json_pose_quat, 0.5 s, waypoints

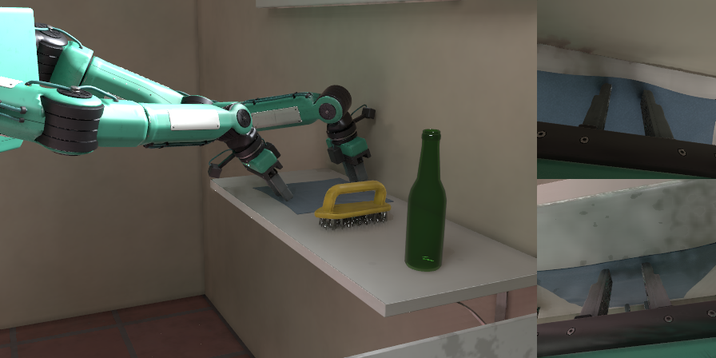R 654 335 887, 41 43 -80, -73 69 0, 36. L 796 481 886, 26 26 -93, 72 -69 1, 36. Camera 1135 -956 1262, -36 90 -24, 93 37 0
{"right": {"position": [0.654, 0.335, 0.887], "rotation": [0.288, -0.376, 0.872, 0.124], "gripper": 0.036}, "left": {"position": [0.796, 0.481, 0.886], "rotation": [0.072, -0.904, -0.384, -0.176], "gripper": 0.036}}

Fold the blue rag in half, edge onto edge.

{"right": {"position": [0.655, 0.336, 0.883], "rotation": [0.286, -0.376, 0.873, 0.124], "gripper": 0.026}, "left": {"position": [0.797, 0.482, 0.881], "rotation": [0.072, -0.905, -0.384, -0.171], "gripper": 0.027}}
